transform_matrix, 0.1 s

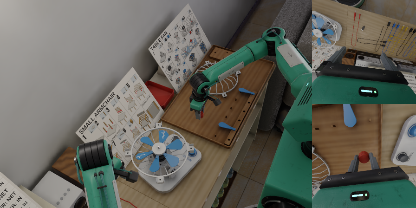R 525 -283 86, 0 1 -100, 0 100 1, 33. L 537 334 429, 0 0 -100, 0 100 0, 110. Base. Camera 140 598 1322, 37 -53 -76, -87 -47 -10
right matrix: -1.000 0.004 -0.004 0.525 0.004 1.000 0.005 -0.283 0.004 0.005 -1.000 0.086; gripper: 0.033
left matrix: -1.000 -0.001 -0.002 0.537 -0.001 1.000 -0.001 0.334 0.002 -0.001 -1.000 0.429; gripper: 0.110
base: 0.000 0.000 0.000

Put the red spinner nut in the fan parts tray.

right matrix: -1.000 0.010 0.004 0.524 0.010 1.000 0.005 -0.286 -0.004 0.005 -1.000 0.058; gripper: 0.000
